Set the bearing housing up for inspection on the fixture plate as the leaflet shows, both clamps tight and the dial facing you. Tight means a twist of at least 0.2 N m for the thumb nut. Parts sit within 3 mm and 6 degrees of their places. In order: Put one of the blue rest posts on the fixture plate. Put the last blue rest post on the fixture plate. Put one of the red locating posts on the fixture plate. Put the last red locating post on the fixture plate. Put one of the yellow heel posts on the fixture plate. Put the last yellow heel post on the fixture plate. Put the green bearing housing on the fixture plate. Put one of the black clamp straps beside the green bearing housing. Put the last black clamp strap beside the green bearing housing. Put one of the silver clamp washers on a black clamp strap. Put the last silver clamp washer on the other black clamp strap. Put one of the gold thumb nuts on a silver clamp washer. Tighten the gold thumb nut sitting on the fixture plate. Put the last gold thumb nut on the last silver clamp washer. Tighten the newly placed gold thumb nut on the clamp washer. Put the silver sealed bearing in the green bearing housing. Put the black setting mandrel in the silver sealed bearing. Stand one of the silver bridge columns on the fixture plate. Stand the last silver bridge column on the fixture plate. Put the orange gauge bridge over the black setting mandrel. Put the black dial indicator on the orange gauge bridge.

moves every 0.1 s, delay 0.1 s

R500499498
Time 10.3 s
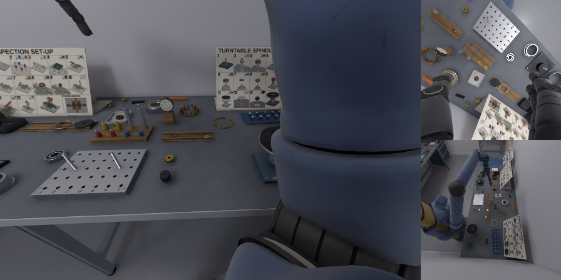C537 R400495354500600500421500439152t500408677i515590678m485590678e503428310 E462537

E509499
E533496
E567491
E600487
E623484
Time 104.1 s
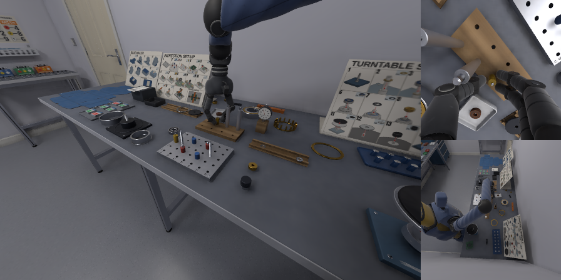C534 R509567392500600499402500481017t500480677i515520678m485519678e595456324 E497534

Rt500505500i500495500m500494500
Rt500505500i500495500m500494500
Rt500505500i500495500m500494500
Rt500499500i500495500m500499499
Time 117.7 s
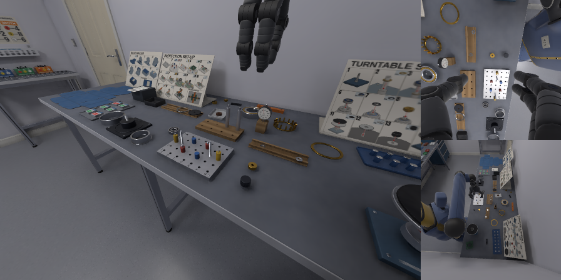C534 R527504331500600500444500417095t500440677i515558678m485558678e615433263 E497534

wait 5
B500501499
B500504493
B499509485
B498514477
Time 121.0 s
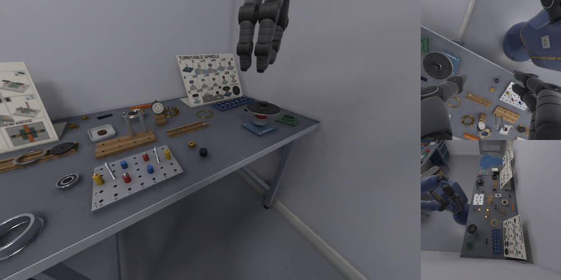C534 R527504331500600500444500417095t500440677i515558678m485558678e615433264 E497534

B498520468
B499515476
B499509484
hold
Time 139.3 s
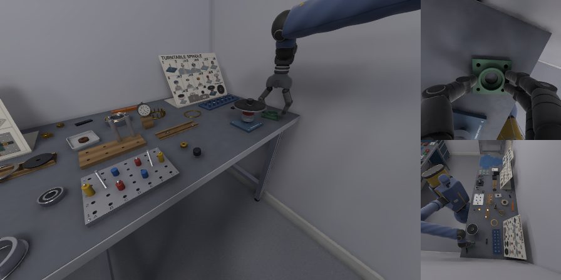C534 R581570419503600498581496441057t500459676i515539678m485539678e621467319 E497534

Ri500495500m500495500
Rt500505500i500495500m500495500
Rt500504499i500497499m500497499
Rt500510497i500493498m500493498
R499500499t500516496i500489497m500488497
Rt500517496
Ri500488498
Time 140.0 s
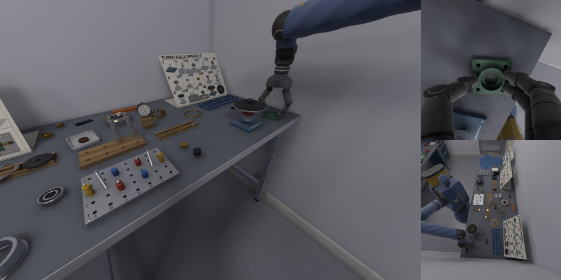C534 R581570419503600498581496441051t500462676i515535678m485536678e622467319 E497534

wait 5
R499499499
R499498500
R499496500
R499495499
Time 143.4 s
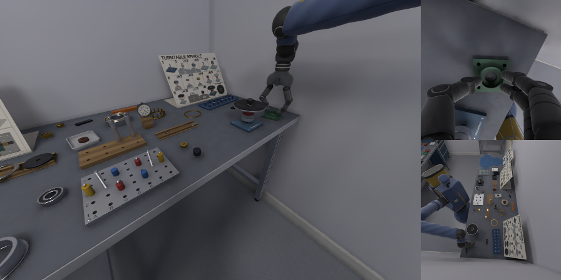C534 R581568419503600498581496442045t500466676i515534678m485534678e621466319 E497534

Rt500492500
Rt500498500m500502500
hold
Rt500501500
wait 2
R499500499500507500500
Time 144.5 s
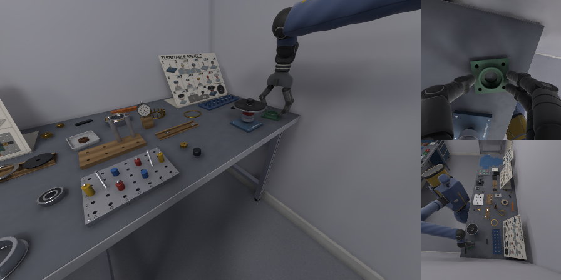C534 R581568419503600498573496431064t500456677i515542678m485542678e623468319 E497534

R499499500501517500500
R500499499501518500500
R500499498500518500500
R500499499500517500500
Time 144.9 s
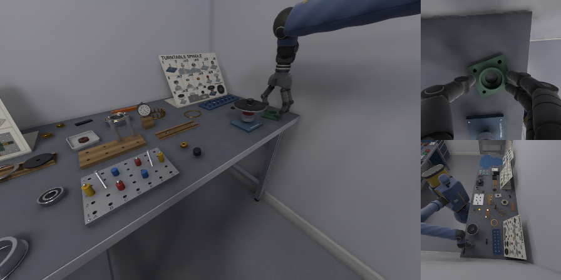C534 R581569419502600498549497413064t500456677i515542678m485542678e625470320 E497534

R499499499501517500500e504505502
R499500499501517500500
R499499499501516500500
R500499499500510500500
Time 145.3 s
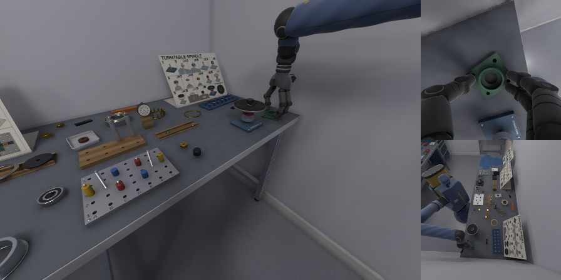C534 R581569419501600498526498403064t500456677i515542678m485542678e626472320 E497534

R500499499500504500500
hold
hold
hold
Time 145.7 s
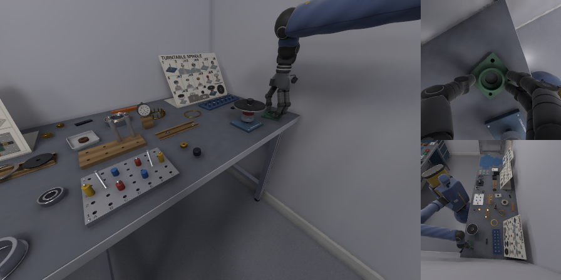C534 R581569419501600498517498401064t500456677i515542678m485542678e627473320 E497534

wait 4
Rt500503500i500498500m500498500
R499498498i500497499m500497499
R498499498500500501500t500502500i500498500m500498500
hold
R499500499
hold
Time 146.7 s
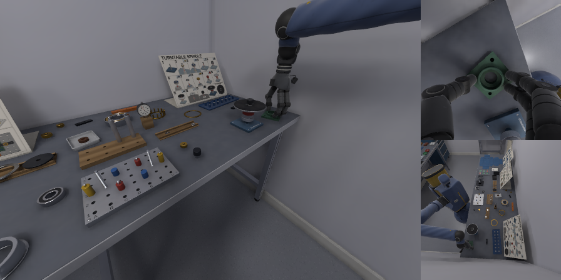C534 R581570418500600498517498401059t500458677i515540678m485540678e628473320 E497534

R499499499
R499500499
hold
R499498499
hold
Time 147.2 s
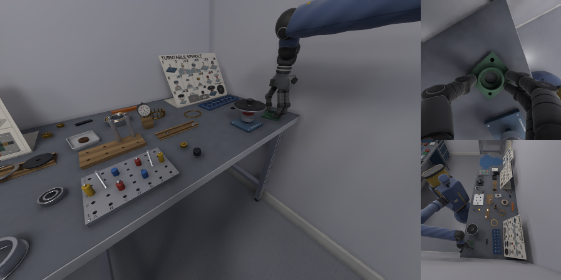C534 R581570419500600498517498401059t500458677i515540678m485540678e628474320 E497534

hold
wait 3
Rt500503500i500497500m500497500
Rt500505500i500495500m500495500
Rt500505500i500495500m500495500
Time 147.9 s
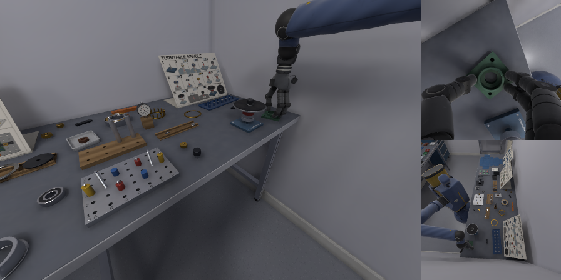C534 R581570418500600498517498401058t500459677i515539678m485540678e628474320 E497534

Rt500501500i500494500m500495500
R499499498i500499500m500495500
Rt500506499i500496499m500496499
R499500499t500513497i500491498m500493498
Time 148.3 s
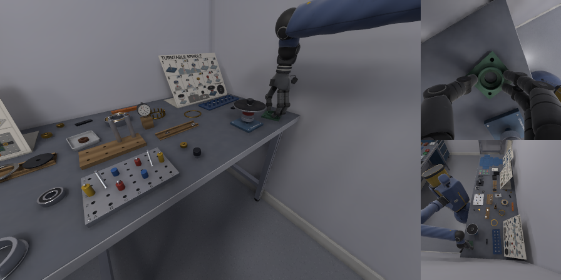C534 R581570418500600498517498401052t500460677i515535679m485535678e628474320 E497534

Rt500520495i500487497m500488497
Rt500520495i500487497
Ri500486496m500487497
hold
hold
R499500499
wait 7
Re497499502
hold
R499499499e493494500
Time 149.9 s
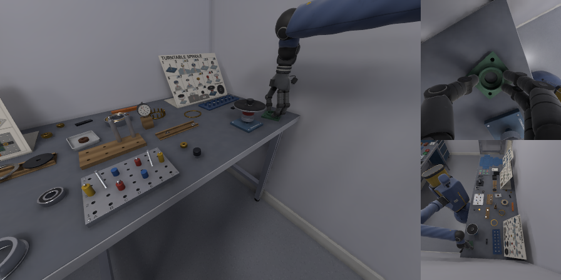C534 R581570419500600498517498401049t500463676i515534678m485534678e628473320 E497534

hold
R499498498e495496500
hold
R500497498
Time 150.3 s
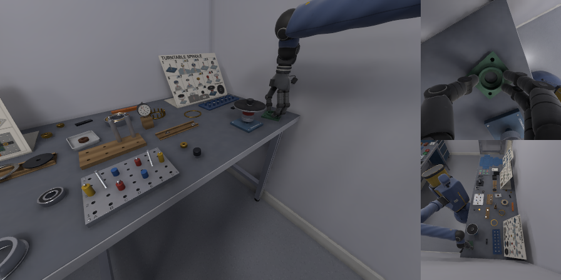C534 R581570418500600498517498401049t500463676i515534678m485534678e626471319 E497534

hold
R500496498
R499495499
R499495499
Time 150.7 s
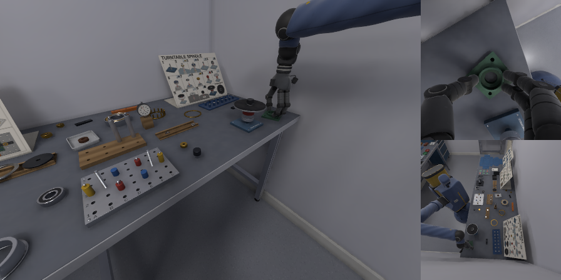C534 R581570418500600498517498401049t500463676i515534678m485534678e626470319 E497534

R499495499
R499499499i500489498m500490498
hold
Rt500509498i500490498m500491498
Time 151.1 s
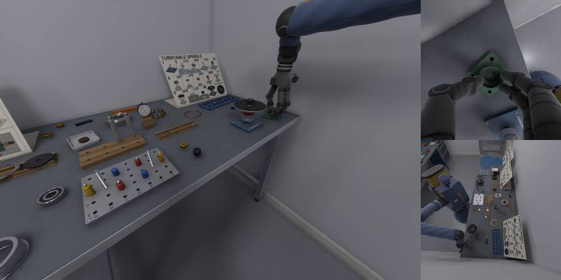C534 R581568418500600498517498401033t500473674i515529677m485529677e626470319 E497534

Rt500510498i500489498m500490498
Rt500510497
hold
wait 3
R499498499
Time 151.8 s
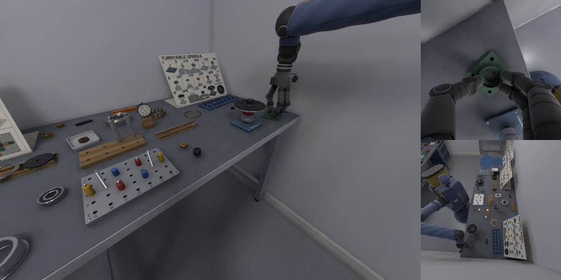C534 R581568418500600498517498401033t500473675i515529677m485528678e625469319 E497534

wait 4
Rt500506498i500493498m500494498
Rt500496500i500502499m500503499
Rt500487502i500510501m500511501
Rt500484502i500512501m500513501
Rt500484502
Rt500493500
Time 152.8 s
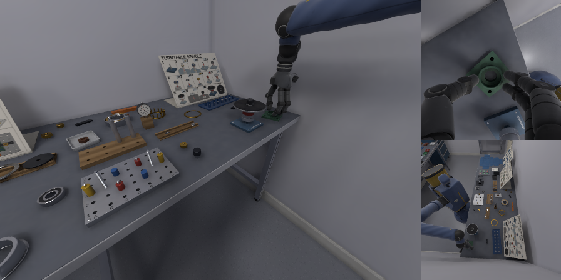C534 R581568418500600498517498401055t500461676i515538678m485538678e625469318 E497534

Rt500499500
R499499499
R500501500
R500505501
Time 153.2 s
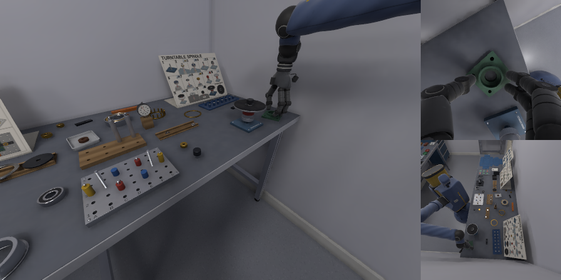C534 R581568418500600498517498401061t500457677i515540678m485541678e625469318 E497534

R500505501500500499500
R499503499
hold
hold
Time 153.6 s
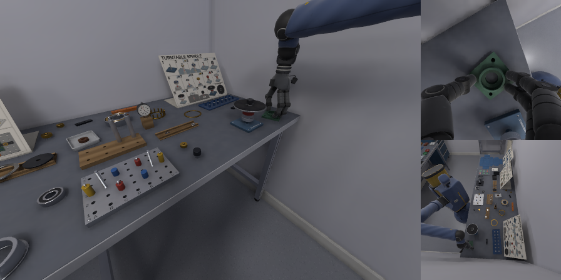C534 R581570419501600498517498401061t500457677i515540678m485541678e625470319 E497534

hold
Rt500505500i500495500m500495500
hold
Rt500505500i500495500m500495500
Rt500505500i500499500m500499500
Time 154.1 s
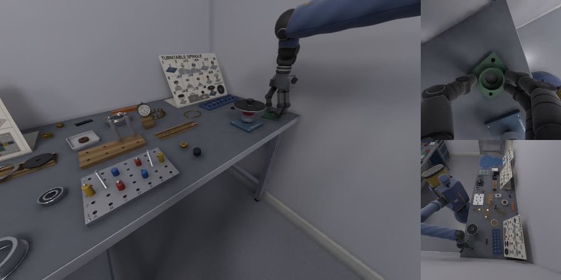C534 R581570419501600499517499401056t500459677i515538678m485538678e626470319 E497534

Rt500505500
Rt500505500
Rt500501500i500498500m500498500
Rt500504499i500495499m500495499
Rt500506498i500493498m500493498
R500500498
R502500496499501500500t500507499i500494499m500494499
R504500494499503500500
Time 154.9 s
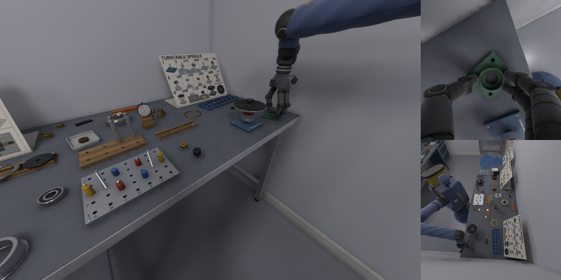C534 R581570419501600499517499401051t500463676i515536678m485536678e626470319 E497534

R506500492500504500500
R506500491500504500500
R507501491499504500500i500498500m500497500
R506501491499505499500
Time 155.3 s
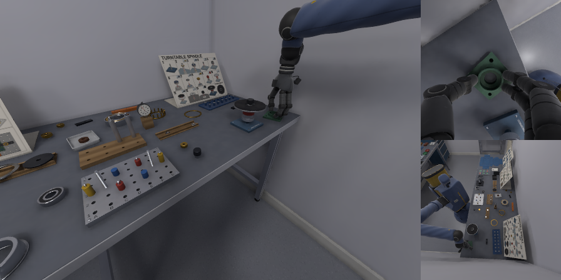C534 R583570416500600499512499401050t500461677i515533678m485534678e629471317 E497534

R506500491499506499500
R506500492499505500500t500509498
R504500494499503500500
hold
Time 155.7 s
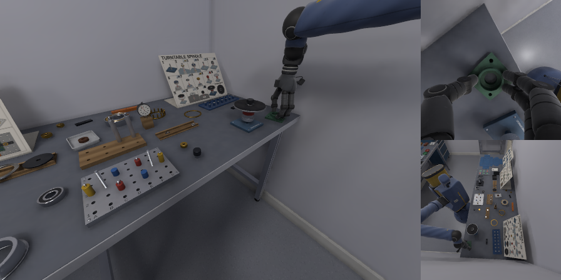C534 R586570414500600499505499400050t500462677i515534678m485535678e632472315 E497534

Rm500496499
hold
R500500497
R502500495499502500500
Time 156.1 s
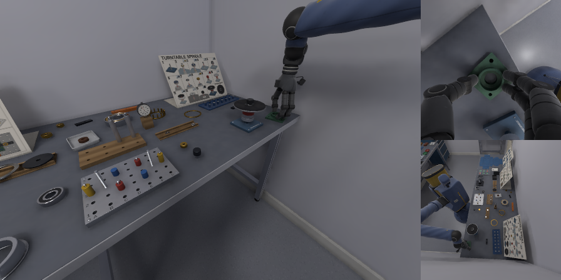C534 R586570414500600499505499400050t500462677i515534678m485535678e632472315 E497534

R504500493499503500500
R505500492499504500500
R506500491500505499500
R506500491500506499500
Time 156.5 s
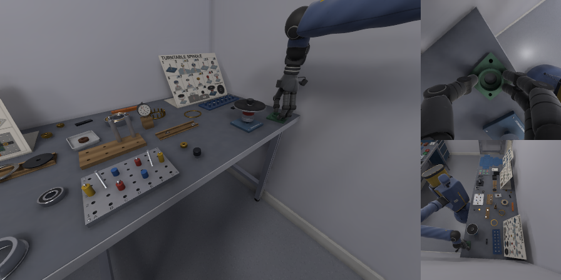C534 R587570412500600499501499400050t500461677i515534678m485535678e634472314 E497534

R506499491499507500500
R506499491499507500500
R506500491499506500500
R506500491500506499500
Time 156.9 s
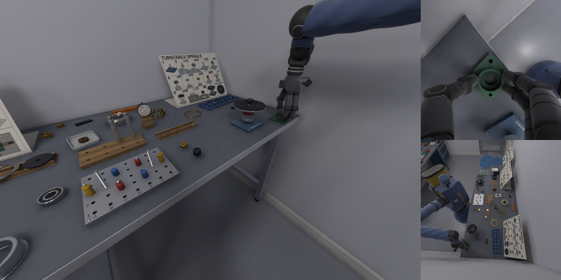C534 R589570409500600499492499400050t500461676i515533678m485535678e637473311 E497534

R505500491500505499500
R505500492499504500500e504501497
R504500493499503500500
hold
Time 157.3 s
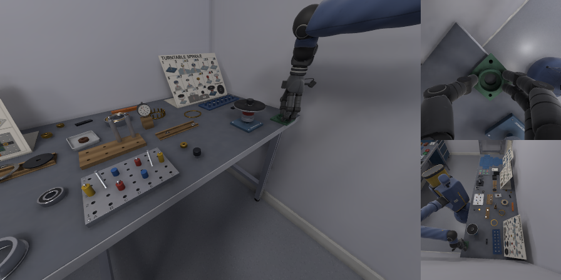C534 R591570407500600499486499401050t500462676i515533678m485535678e639473309 E497534

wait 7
R499498499500500500500
hold
hold
hold
R499498499
hold
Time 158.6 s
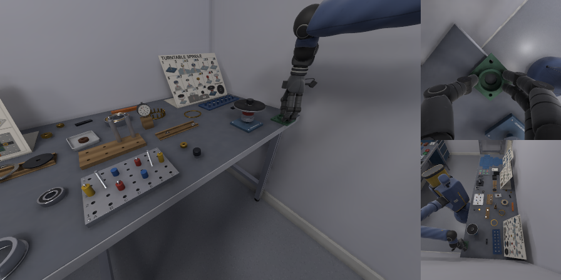C534 R591570406500600499485499401050t500462676i515533678m485536678e640473309 E497534

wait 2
Ri500499500
Rt500503500m500498500
Rt500499500i500501500m500501500
Rt500498500i500502500m500502500
Rt500497500i500503500m500503500
Rt500496500i500504500m500504500
Rt500491500i500511500m500509500
Rt500489500i500514500m500512500
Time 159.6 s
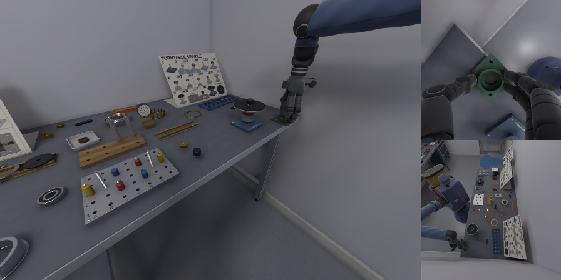C534 R591570406500600499485499401057t500459677i515537678m485539678e639473309 E497534

Rm500509500
hold
hold
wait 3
R500495499500499500500t500495500i500505500m500506500
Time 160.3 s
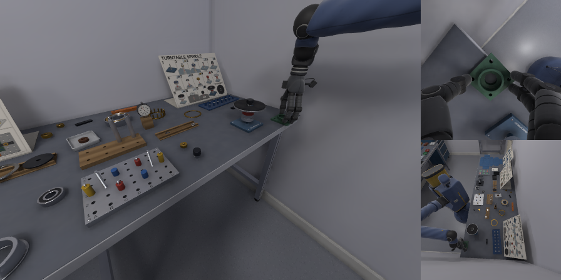C534 R591570406500600498485499401079t500448677i515550678m485550678e639473309 E497534

R501491498501497500500
R500491498502493500500
R500493498504489499500
R499496498504487500500
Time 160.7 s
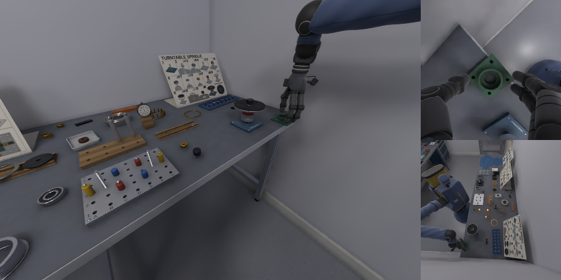C534 R592567406500600500492500400089t500444677i515554678m485555678e640472307 E497534

R499497498504487500500
R499498497505488500500
R500497497505488501500
R500498496505487501500
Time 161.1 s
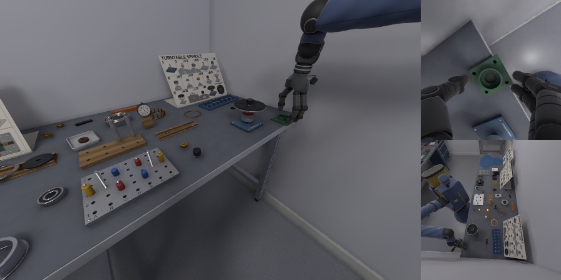C534 R592567405500600507511507401089t500443677i515555678m485555678e643473303 E497534

R500499497504487501500e512505490
R500500497504487501500
R500500498504487502500
R500501498504488502500
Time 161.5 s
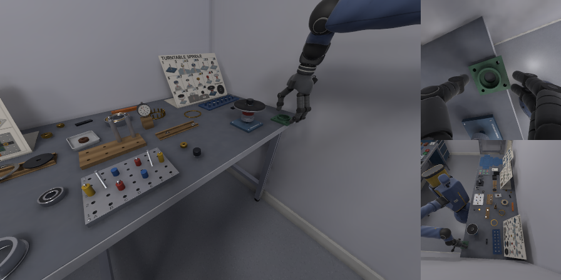C534 R592567405496599513530513405089t500443677i515555678m485555678e648474299 E497534

R500501497504488502500e518517494
R500501497504487502500e521523496
R501501498504487502500
R500501498504488503500
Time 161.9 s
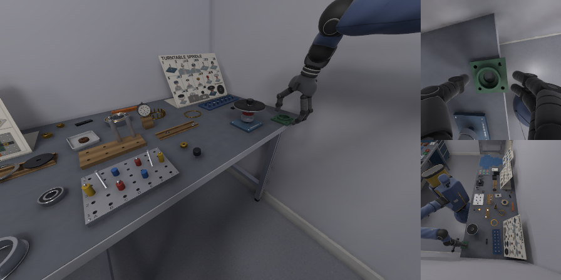C534 R592568404492598517544519412089t500443677i515555678m485555678e655480296 E497534

R499501498504488503500
R499503498503490502500
R499504499502493501500
R499502499501496501500
